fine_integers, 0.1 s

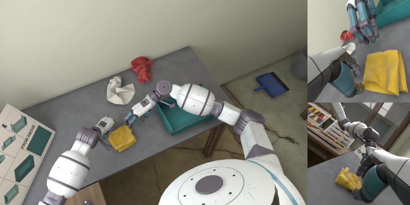R 695 -38 818, -2 47 -88, -3 88 47, 42, tips 21 27 153, 30 89 155, 6 89 154. L 745 101 775, 14 3 -99, -61 79 -7, 27, tips 21 -34 153, 30 -82 155, 6 -82 155. Base. Camera 112 144 2007, 46 -24 -85, -51 -86 -4
69488,-3774,81772,591,-30402,-7525,4222,2089,2651,15312,2975,8902,15452,600,8924,15430,74513,10124,77526,-9794,28314,-307,2713,2105,-3434,15343,2963,-8192,15479,564,-8184,15463,0,0,0

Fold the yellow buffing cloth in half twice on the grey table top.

69505,-3755,81774,590,-30402,-7523,4230,2104,2620,15315,2969,8874,15444,605,8898,15423,74531,10368,78379,-9792,28318,-304,3675,2116,-2923,15324,2961,-8657,15479,565,-8707,15453,-3,-6,1
